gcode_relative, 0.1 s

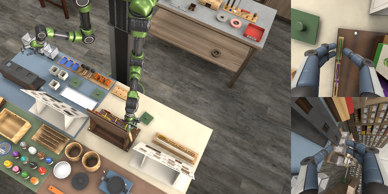R 443 -526 1058, 66 -55 -50, 38 -32 86, 32, tips 0 -25 145, 12 23 146, -12 24 147. L 463 422 848, -8 24 -97, 100 1 -8, 15, tips 0 17 145, 12 -16 147, -12 -15 147. Base. Camera 1132 732 2602, -46 -17 -87, -48 88 8

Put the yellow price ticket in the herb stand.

T1 G91 G1 X0.0 Y0.0 Z0.0 A0.0 B0.0 C0.0 S31.8
T2 G91 G1 X0.0 Y0.0 Z6.1 A0.0 B0.0 C0.0 S15.5
